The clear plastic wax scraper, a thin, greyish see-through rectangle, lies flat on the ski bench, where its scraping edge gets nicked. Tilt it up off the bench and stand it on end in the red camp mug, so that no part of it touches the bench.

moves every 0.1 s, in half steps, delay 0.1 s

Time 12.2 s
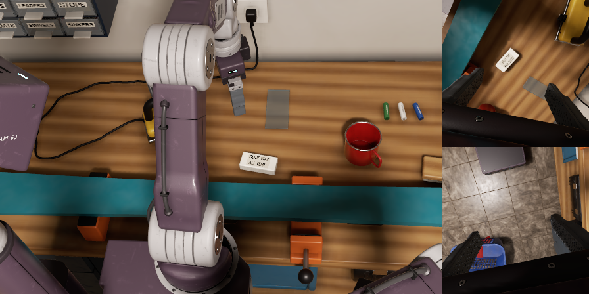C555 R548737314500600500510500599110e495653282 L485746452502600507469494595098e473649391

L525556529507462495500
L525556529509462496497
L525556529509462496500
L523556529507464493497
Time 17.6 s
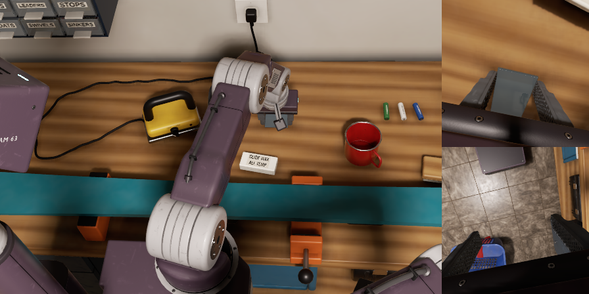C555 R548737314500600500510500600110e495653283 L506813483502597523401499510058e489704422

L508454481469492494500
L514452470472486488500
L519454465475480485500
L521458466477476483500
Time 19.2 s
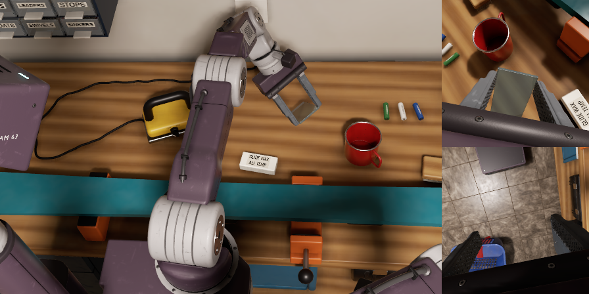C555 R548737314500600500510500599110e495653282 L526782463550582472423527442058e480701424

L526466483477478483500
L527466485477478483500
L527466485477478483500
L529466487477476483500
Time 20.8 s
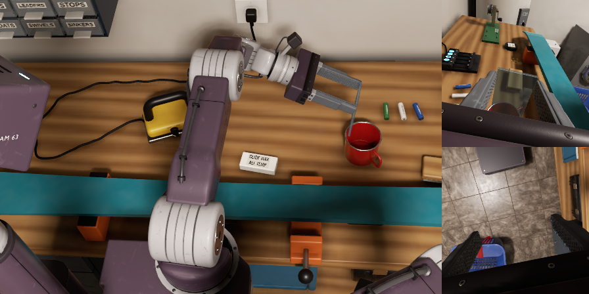C555 R548737314500600500510500599110e495653282 L551761456590536475473500404058e480697423

hold
hold
hold
L499498496
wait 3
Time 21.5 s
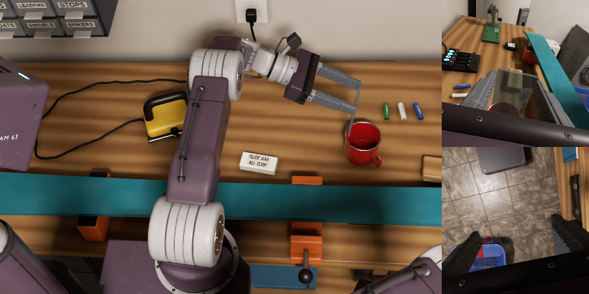C555 R548737314500600500510500599110e495653282 L551761456590536475473500404058e480697423

L516500493
L533504486
L542514484
L544524484
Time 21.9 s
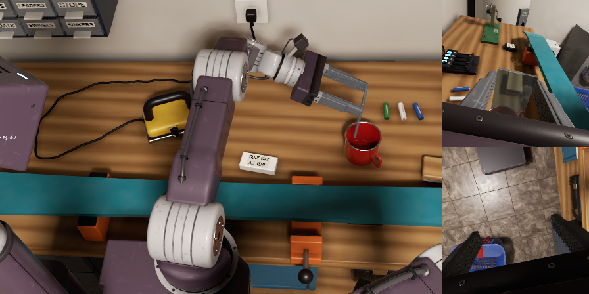C555 R548737314500600500510500599110e495653282 L557763454590536474472500404058e483698423

L531538488500500502500
L514550493501498504500
L505556497
L503556496502500502500
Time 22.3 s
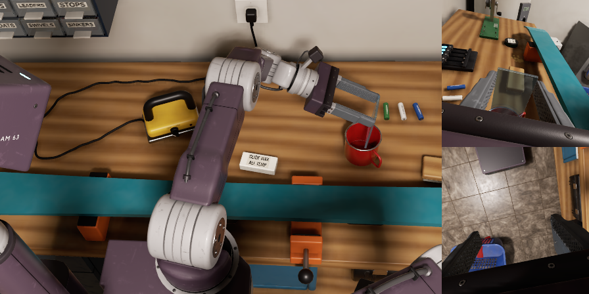C555 R548737314500600500510500599110e495653282 L561774452589538475473500404058e487706423

L503554496
L503548496
L503538496502498502500
L501528496
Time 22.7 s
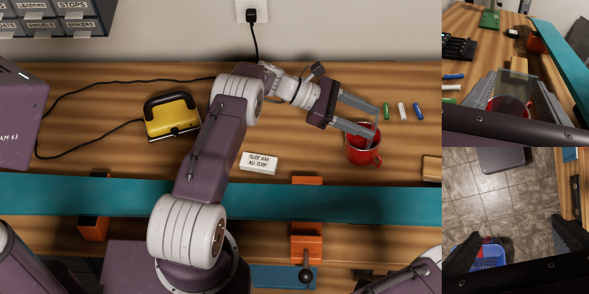C555 R548737314500600500510500599110e495653282 L562784452588539475473500404058e487716422

L499516496
L499506496
hold
hold
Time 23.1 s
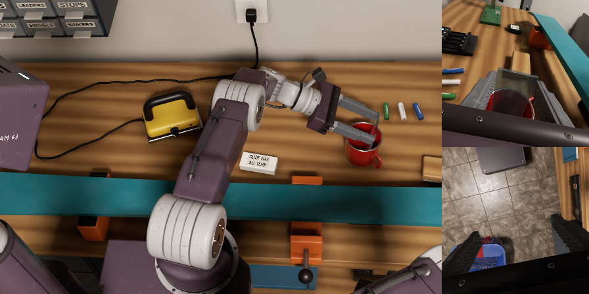C555 R548737314500600500510500599110e495653282 L563787452588540475473500404058e488718422

L498496498500500500521
hold
hold
hold
L494496499
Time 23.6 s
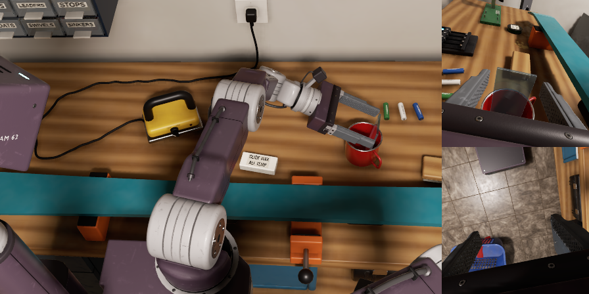C555 R548737314500600500510500599110e495653282 L563787452588540475473500404079e488718422

L479482502
L460466508500500500505
L449454510
L445446511500500500504
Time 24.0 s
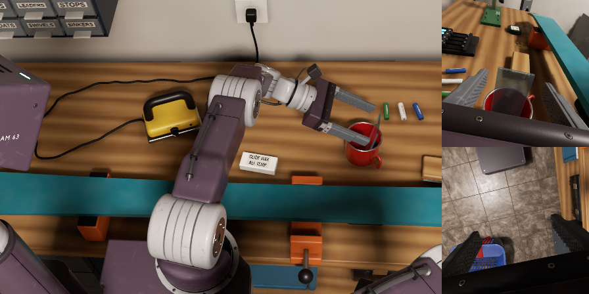C555 R548737314500600500510500599110e495653282 L557783454588540475473500404084e484712424

L447436512
L451430511
L460440506
L471456504
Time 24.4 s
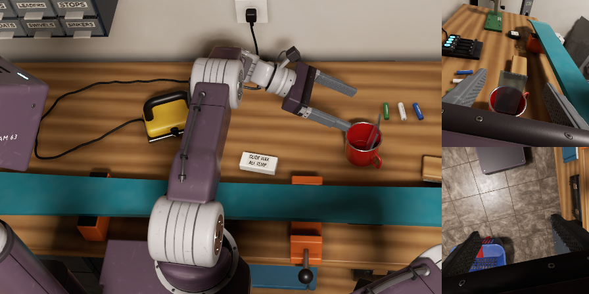C555 R548737314500600500510500599110e495653282 L547769457589540476474500404088e477700424

L485476501
L496490499500502500504
hold
hold
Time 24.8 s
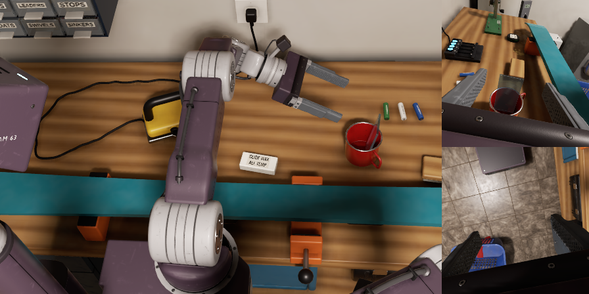C555 R548737314500600500510500599110e495653282 L544765458588540475473500404092e476698424

L499498496500500500497
hold
L498498498
hold
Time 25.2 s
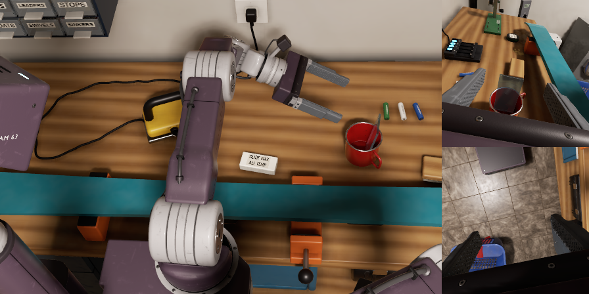C555 R548737314500600500510500599110e495653282 L544765457588540475473500404089e476698424

hold
hold
hold
hold
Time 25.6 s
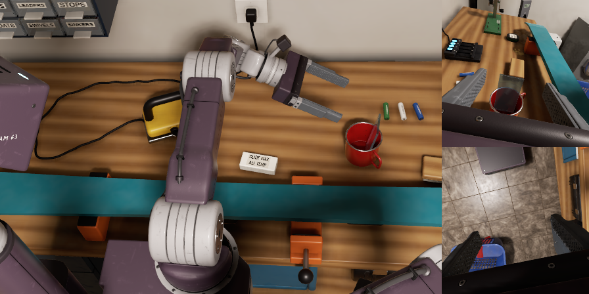C555 R548737314500600500510500599110e495653282 L544765457588540475473500404089e476699424

hold
hold
hold
hold
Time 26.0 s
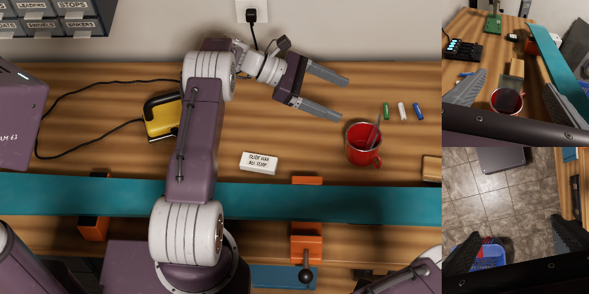C555 R548737314500600500510500599110e495653282 L544765457588540475473500404089e476699424

done
